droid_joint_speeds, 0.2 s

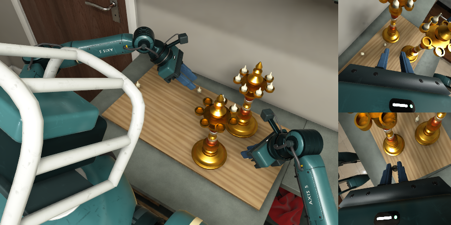R joints 48 60 -38 111 -88 82 -30, 451 -219 190, 16 51 -85, 95 -31 0, 16. L joints 82 36 -77 89 -84 55 -18, 570 37 233, 28 -65 -71, -92 -40 0, 30. Torso joints 415. Base. Camera -52 -268 927, 53 33 -78, 53 -85 0

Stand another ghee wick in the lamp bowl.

[0.73, -0.55, -0.10, -0.26, 0.04, 0.56, 0.29, 0.93, -0.17, 0.40, -0.04, -0.01, 0.13, -0.15, -0.31, 0.75, -0.018, 0.000, 0.000, 0.00]
